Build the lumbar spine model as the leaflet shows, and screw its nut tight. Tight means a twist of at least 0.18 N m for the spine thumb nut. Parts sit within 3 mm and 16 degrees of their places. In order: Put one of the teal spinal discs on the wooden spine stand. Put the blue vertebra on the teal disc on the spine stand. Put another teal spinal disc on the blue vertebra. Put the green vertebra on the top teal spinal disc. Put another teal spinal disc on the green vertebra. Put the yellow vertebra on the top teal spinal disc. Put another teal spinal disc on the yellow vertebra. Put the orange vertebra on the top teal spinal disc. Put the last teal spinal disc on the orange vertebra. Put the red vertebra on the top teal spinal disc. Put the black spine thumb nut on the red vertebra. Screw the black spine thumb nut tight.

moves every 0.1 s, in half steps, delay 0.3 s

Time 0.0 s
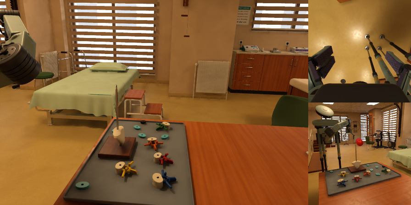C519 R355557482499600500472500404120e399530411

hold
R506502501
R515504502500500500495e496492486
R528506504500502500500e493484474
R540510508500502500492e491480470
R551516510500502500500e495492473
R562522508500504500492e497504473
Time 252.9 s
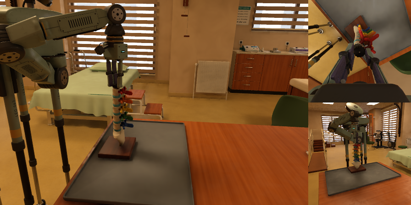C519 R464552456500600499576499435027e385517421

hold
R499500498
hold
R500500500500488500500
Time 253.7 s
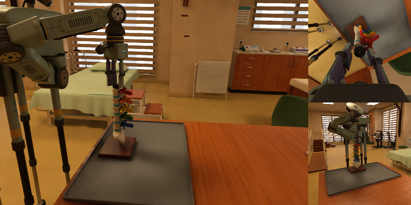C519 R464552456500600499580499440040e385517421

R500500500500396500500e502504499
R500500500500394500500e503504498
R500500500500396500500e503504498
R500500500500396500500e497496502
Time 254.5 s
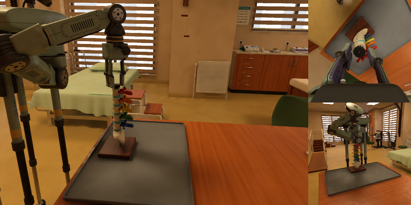C519 R464552457500600500569500572040e389523418

R498500501500396500500e500502500
R499500498500394500500e502502499
R501500497501396502500e500500500
R499500498501396502500e500500500
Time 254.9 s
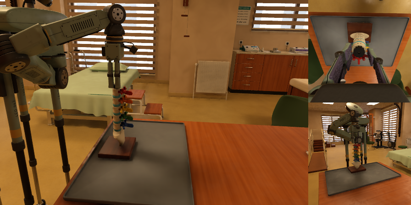C519 R464552457501600500497500600040e389523418

R500500500500396500500e498496501
R500498500500394500500e500500500
R499500498500398500500e502504499
R500500500500396500500e500500500
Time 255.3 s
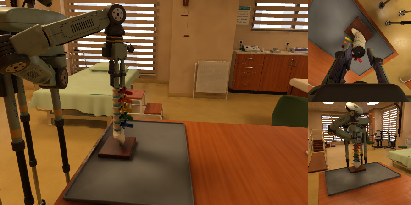C519 R463552457500600501426499568040e389524418

R500500500500396500500e495492503
R500500500500396500500e502502499
R500500500500394500500e503504498
R502500499501396502500e498496501
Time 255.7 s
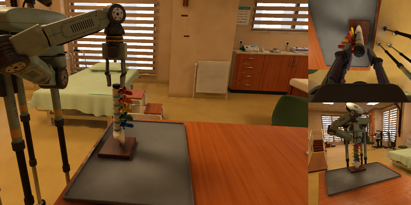C519 R463552456499600500400499496040e389524418

R500500500501396502500e497494502
R500500500500398500500e500502500
R500500500500396500500e500502500
R500500500500406500500e503506498
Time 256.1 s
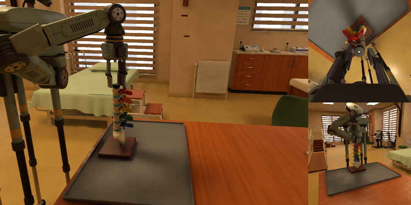C519 R463552456499600500433499425040e389524418

R500500500500426500500
R500500500500454500500
R500502500500480500500
hold
